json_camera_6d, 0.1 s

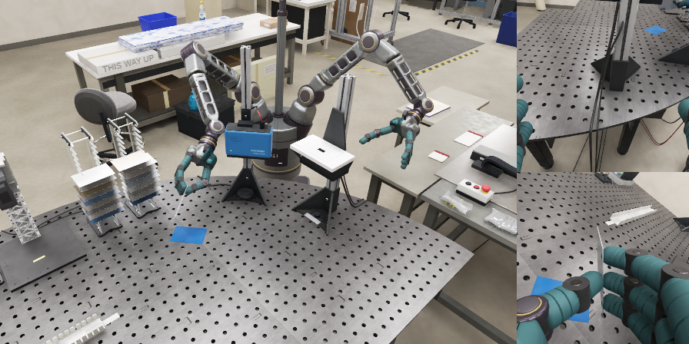R -324 74 1723, -32 82 -48, -89 -44 -15, 0, tips 0 -13 231, 37 11 234, 0 11 233, -37 10 233. L 630 -111 1921, -69 67 -29, -68 -46 57, 202, tips 0 120 232, 37 -117 234, 0 -117 234, -37 -117 234. Camera 1276, 0 -81 -58
{"right": {"position": [-0.324, 0.074, 1.723], "rotation": [0.335, -0.380, -0.862, -0.887, -0.435, -0.153], "gripper": 0.000, "thumb": [0.000, -0.013, 0.231], "index": [0.037, 0.011, 0.234], "middle": [0.000, 0.011, 0.233], "ring": [-0.037, 0.010, 0.233]}, "left": {"position": [0.630, -0.111, 1.921], "rotation": [-0.245, -0.587, -0.772, -0.684, -0.460, 0.567], "gripper": 0.202, "thumb": [0.000, 0.120, 0.232], "index": [0.037, -0.117, 0.234], "middle": [0.000, -0.117, 0.234], "ring": [-0.037, -0.117, 0.234]}}

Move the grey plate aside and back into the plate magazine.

{"right": {"position": [-0.337, 0.050, 1.716], "rotation": [0.467, -0.316, -0.826, -0.795, -0.559, -0.236], "gripper": 0.000, "thumb": [0.000, 0.005, 0.222], "index": [0.037, -0.003, 0.228], "middle": [0.000, -0.003, 0.227], "ring": [-0.037, -0.003, 0.227]}, "left": {"position": [0.630, -0.111, 1.921], "rotation": [-0.246, -0.587, -0.771, -0.683, -0.460, 0.568], "gripper": 0.202, "thumb": [0.000, 0.120, 0.232], "index": [0.037, -0.117, 0.234], "middle": [0.000, -0.117, 0.234], "ring": [-0.037, -0.117, 0.234]}}
